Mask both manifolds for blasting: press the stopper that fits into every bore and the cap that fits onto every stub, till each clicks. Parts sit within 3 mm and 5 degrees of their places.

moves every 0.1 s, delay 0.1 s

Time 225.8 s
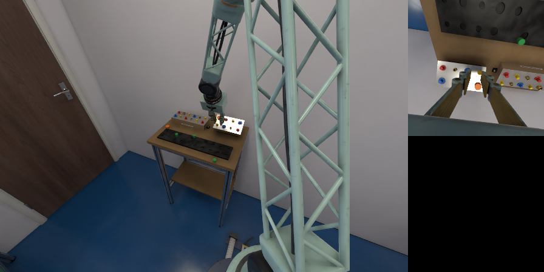C539 R519630439519589541408501540035e522462334 E479539

R496511461490500504496
R497510461490500504500
R496510460489501504500
R494511461489501504500
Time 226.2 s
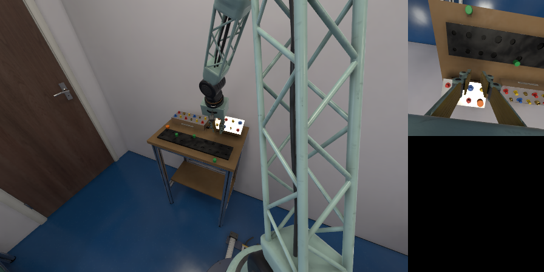C539 R517633422514595529408502540031e523459330 E479539

R494513461489500504500
R495512460489500504500
R496511460490500505500
R496510461490500505503
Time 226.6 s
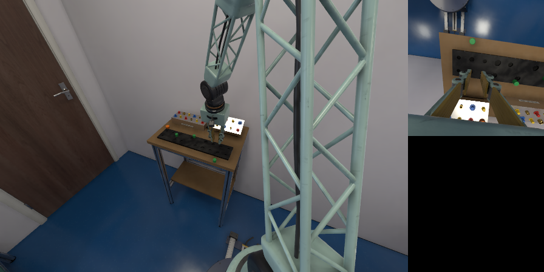C539 R515638405509598517408502539031e524458327 E479539

R497510461489500504503
R496511463489500504503
R497512468490501504503
R497512476492501504496
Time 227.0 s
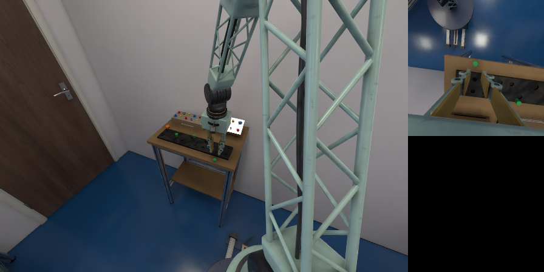C539 R514643389504600505408502540034e525457327 E479539

R498512486494500502500
R499511494496500501500
hold
R500502500
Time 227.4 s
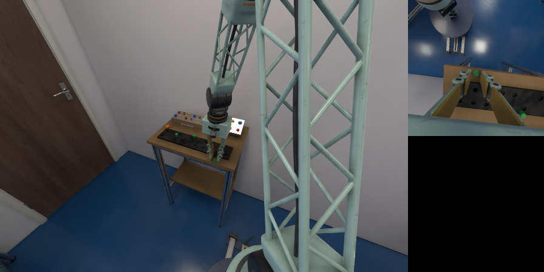C539 R513647385502600499408502540030e525459330 E479539

hold
hold
hold
hold
R500504500
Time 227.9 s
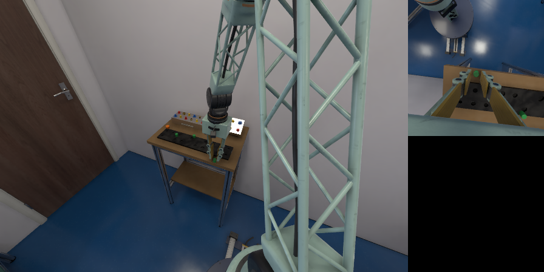C539 R513647385502600499408502540030e525460331 E479539

R500507500500499501500
R500509500
R500508500
R499507500
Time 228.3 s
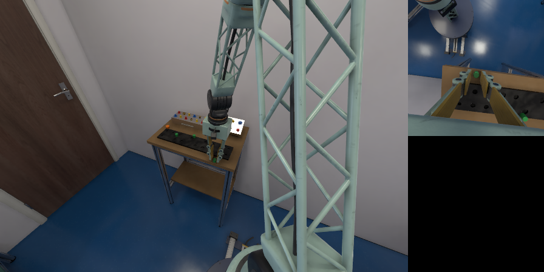C539 R513650385501600499408502539030e524461334 E479539

R500505500
R500503500
hold
hold
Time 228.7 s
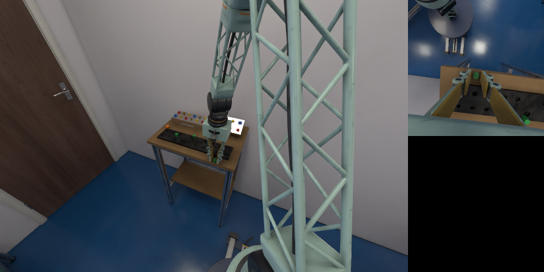C539 R513652385501600499408502539030e524462335 E479539

R500500500500500500486
hold
hold
hold
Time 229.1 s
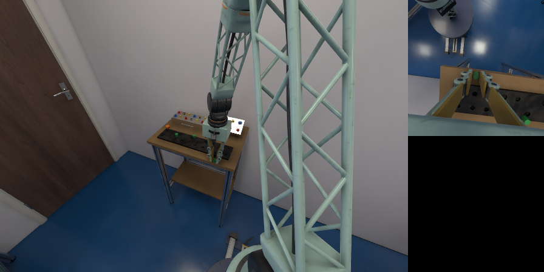C539 R513652385501600499408502539019e524462335 E479539

hold
hold
R500493500501500499500
R501486501502500499500
R504483507504500498500
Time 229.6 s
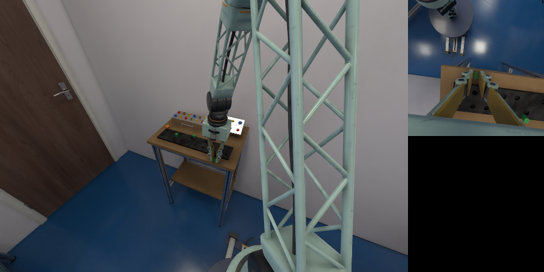C539 R513649386502600500408502539019e524460332 E479539

R508484516506500497500
R512486524508500497500
R515488531509501496500
R516490533509500495500
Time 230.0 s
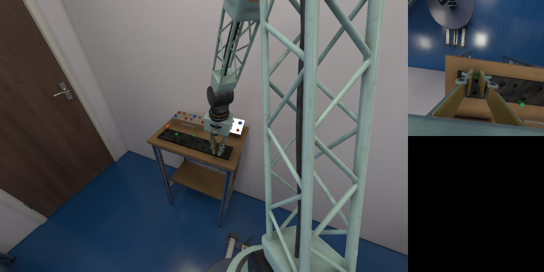C539 R518643396506599511408501540019e526458328 E479539

R516490532510500495500
R517489532511500495500
R516489533510500495500
R516489534510500495500
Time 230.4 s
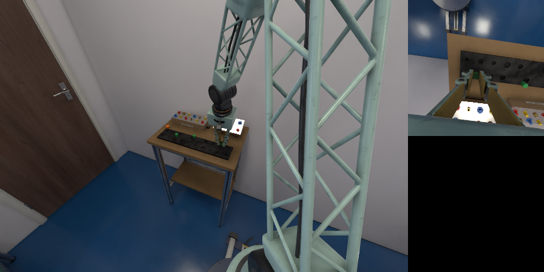C539 R525638410511596524408501539019e528458328 E479539

R517489533511500495500
R516490530511501495500
R514490529510501495500
R513490529509500495500
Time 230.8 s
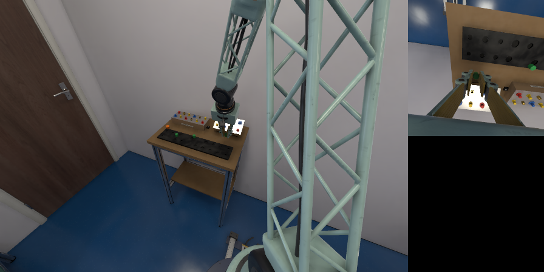C539 R532635423517592536408501540019e529459330 E479539

R514489530510500495500
R514492528510500495500
R511498523508500496500
R507503517507500496500
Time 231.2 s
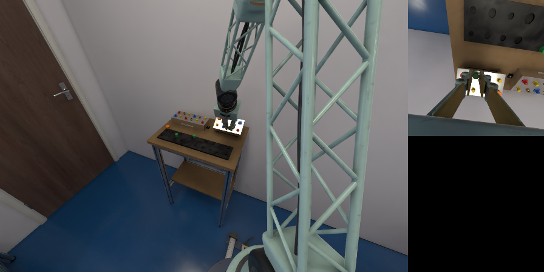C539 R538633434522586547408501540019e530460333 E479539

R504506511506500497500
R501505505
R501503502502500499500
hold
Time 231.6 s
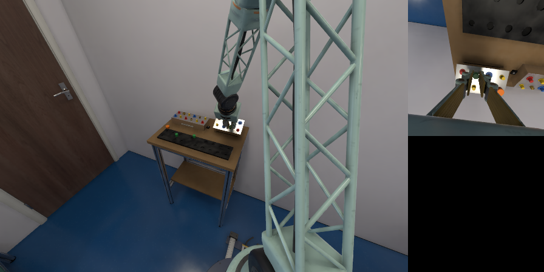C539 R539635438524583551408502540019e529463337 E479539

hold
hold
hold
R501501500
R501502501
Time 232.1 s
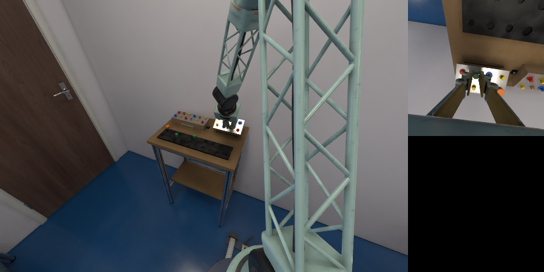C539 R539635438524582551408502540019e529463337 E479539

R501502502
R501502502
R501503502
R501503502
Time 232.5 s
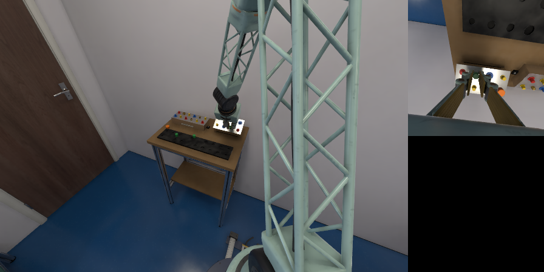C539 R539636438524582551408502540019e529463339 E479539

R501503502
R501503502
R501503502
R501502501
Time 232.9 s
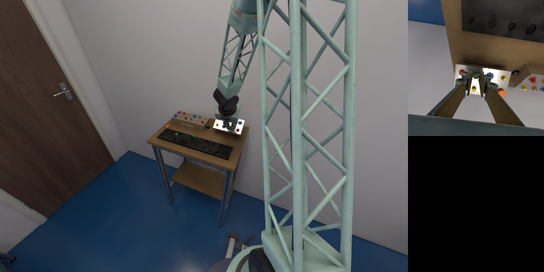C539 R540637439524582551408501540019e529464340 E479539

R501502501
hold
R501501501
R501501501
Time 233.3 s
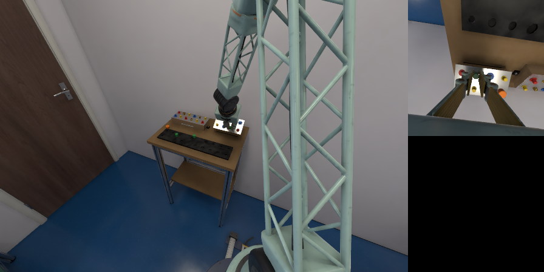C539 R540638440524582551408501540019e529465341 E479539

R501502501
hold
R501501501
R501502501
hold
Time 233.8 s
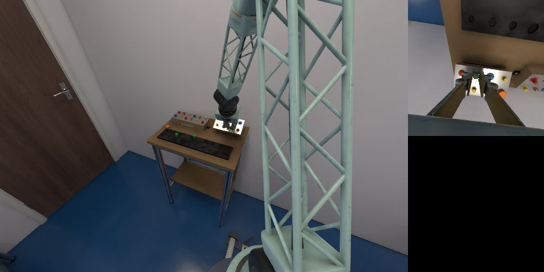C539 R540638440524582551408501540019e529465341 E479539

R501503502
R501504502
R500500500
hold
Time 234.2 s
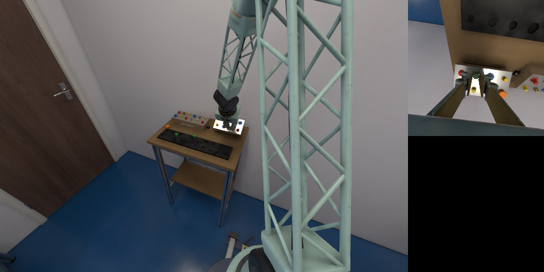C539 R540638440524582551408502540019e529465341 E479539

hold
hold
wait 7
R501499499500500500507
hold
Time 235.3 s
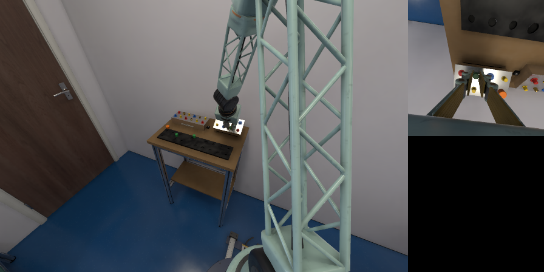C539 R540638440524583551408501540019e529465341 E479539

hold
hold
hold
hold
R497493496
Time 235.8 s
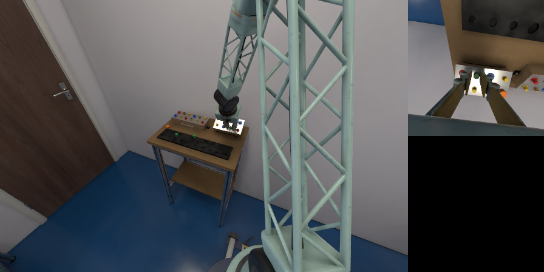C539 R540638440524583551408501540026e529465341 E479539

R495488493499500500500
R489489492497501501500
R484495496495501502500
R481497497494500502500
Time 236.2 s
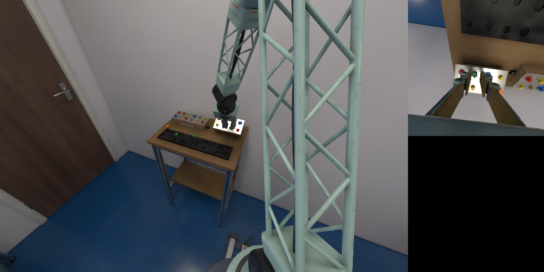C539 R536634437523585548409502541026e528462336 E479539

R480500498494500503500
R479503501494500503500
R479505501494500503500
R477504501493499503505
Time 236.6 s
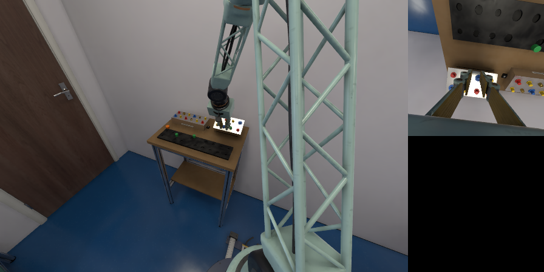C539 R527634437520589540409502541026e525463336 E479539

R474504500493499503500
R472505500493500504500
R469505499492500505500
R466506499491500505496
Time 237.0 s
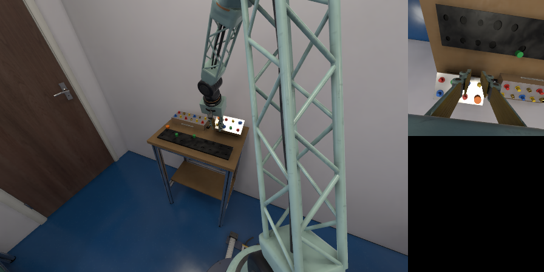C539 R514636437516594530409503540031e520465339 E479539

R462506499490500505500
R460506499489499506500
R458506499489499506500
R458506500489500506500
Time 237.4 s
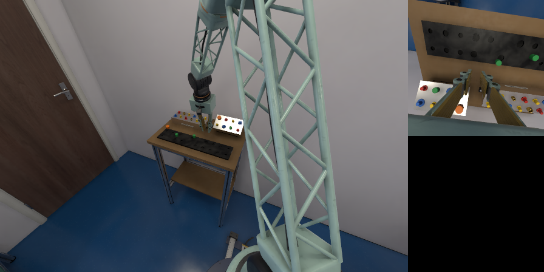C539 R496638436510598515408503540027e513470345 E479539

R460506499489500506500
R468507499491500506500
R478508500493500505505
R488510500495500504500
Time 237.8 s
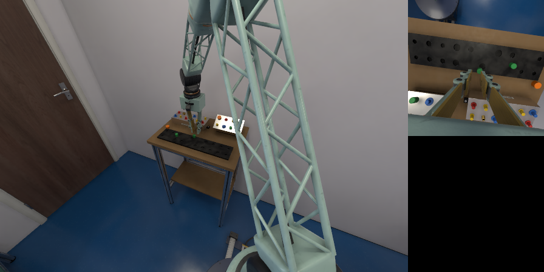C539 R482641436505600502408504540027e508477353 E479539

R496510500497500503500
R500506500499500502497
hold
hold
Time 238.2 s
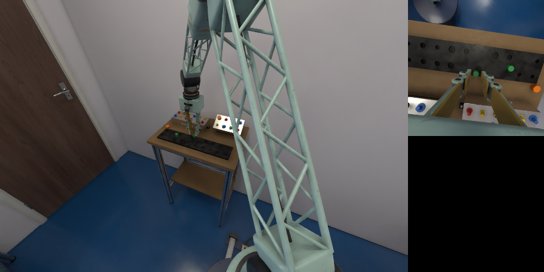C539 R481644436502600499408503539029e508479355 E479539

hold
hold
R501504500
R501508500
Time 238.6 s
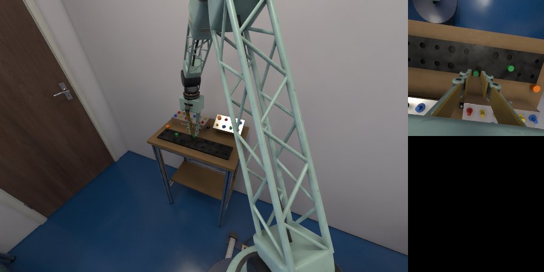C539 R481644436502600499408502539029e508479356 E479539

R501511500
R501510500
R501507500
R500504500
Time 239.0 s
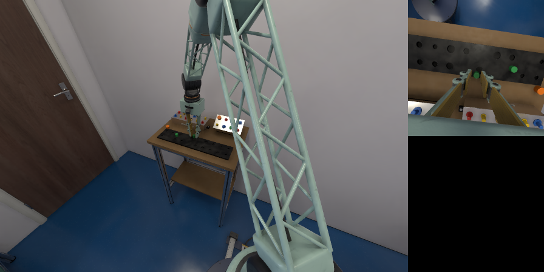C539 R481649436502600499408502539029e507481358 E479539

R500503500
hold
R500501500
R500500500500500501487
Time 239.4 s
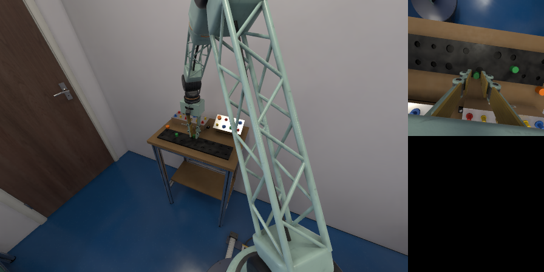C539 R481649436502600499408502539029e507482358 E479539

hold
R501500500500500500500
hold
hold
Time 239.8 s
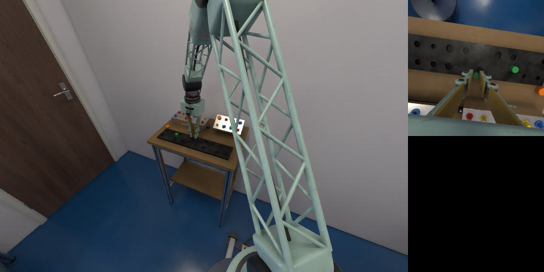C539 R481649436502600499408502539019e507482358 E479539

hold
R499493500
R499485502
R501478508
R504476515
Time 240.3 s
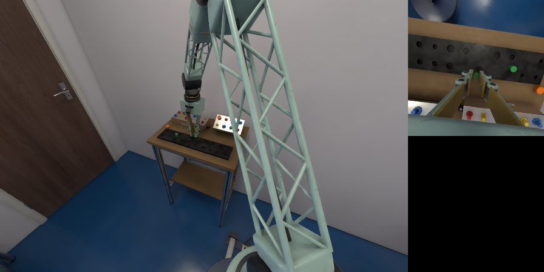C539 R481645437502600499408502539019e508479356 E479539

R506475521
R506476526
R506480529
R507485531
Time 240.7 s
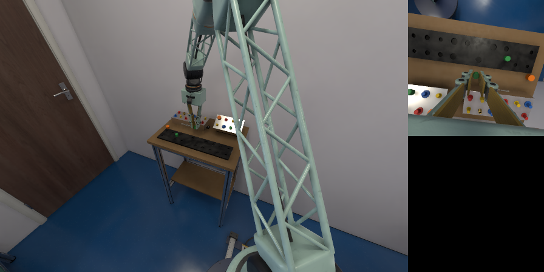C539 R483634447501600499408502539019e511480357 E479539

R507492534
R507497537
R507501537
R507502536
